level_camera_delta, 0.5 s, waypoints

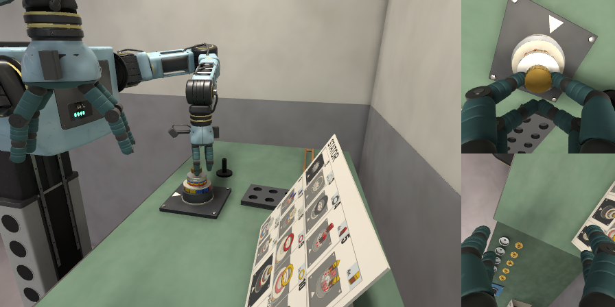R -209 131 384, 0 100 0, 97 0 24, 112, tips 19 -66 131, 19 66 131, -19 66 131, -19 -66 131. L -80 344 798, 0 100 0, -16 0 99, 24, tips 19 20 130, 19 -20 131, -19 -5 125, -19 5 125. Base. Camera 451, 0 35 94, 100 0 0

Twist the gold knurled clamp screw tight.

R500500500t500500500i500500500m500500500r500500500 L489499480500651500485t500476490i500534481m500518489r500482491 B500500500
